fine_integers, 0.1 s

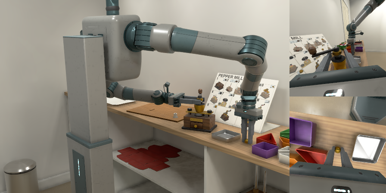R 504 -447 16, 0 0 -100, 2 100 0, 24. L 515 -129 159, 41 -91 0, -91 -41 0, 54. Base. Camera -842 -1400 607, 59 78 -22, 79 -61 -3
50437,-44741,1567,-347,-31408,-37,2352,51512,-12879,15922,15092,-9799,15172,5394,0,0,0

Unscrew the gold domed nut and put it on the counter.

50458,-44650,1532,-347,-31407,-41,3952,51524,-12894,15949,15089,-9802,15176,4694,-9,0,-2
